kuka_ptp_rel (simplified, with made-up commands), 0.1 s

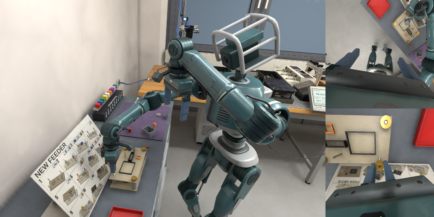R joints 76 4 -75 42 -109 88 -125, 603 -66 112, 0 0 -100, 31 95 0, 23. L joints 118 27 -76 88 -63 116 -109, 403 105 476, 0 0 -100, 0 -100 0, 110. Torso joints 453. Base. Camera 721 656 824, -39 -79 -48, -91 41 5

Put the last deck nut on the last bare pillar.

R: PTP_REL {A1 -0.21, A2 0.10, A3 -0.07, A4 0.13, A5 -0.06, A6 -0.19, A7 0.05}
R: GRIP(0.0)
